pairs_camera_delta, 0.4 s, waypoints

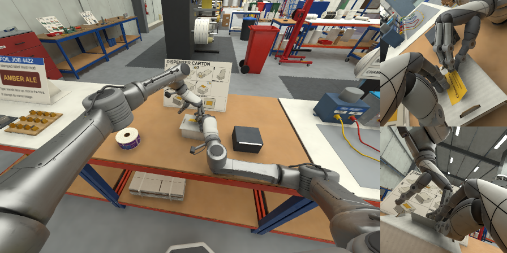R 54 -23 715, -21 -13 97, 11 -99 -11, 0, tips 17 41 134, 25 55 135, 7 52 135, -11 47 61. L 17 -53 760, 0 72 69, -97 -17 18, 86, tips 6 31 123, 24 -71 136, 7 -73 135, -10 -56 129. Base. Camera 1428, 0 -72 -69

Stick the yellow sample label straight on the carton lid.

R: position x=+0 y=+0 z=+0 thumb thumb_x=+2 thumb_y=+9 thumb_z=-3 index index_x=-1 index_y=-3 index_z=-1 middle middle_x=-1 middle_y=-6 middle_z=-3 ring ring_x=+0 ring_y=+0 ring_z=+0 | L: position x=-1 y=+3 z=+4 rotation rx=+0.2 ry=-0.3 rz=+0.3 grip=+2 thumb thumb_x=+0 thumb_y=+1 thumb_z=-1 index index_x=+1 index_y=-4 index_z=-1 middle middle_x=+0 middle_y=+0 middle_z=+0 ring ring_x=+0 ring_y=+0 ring_z=+0
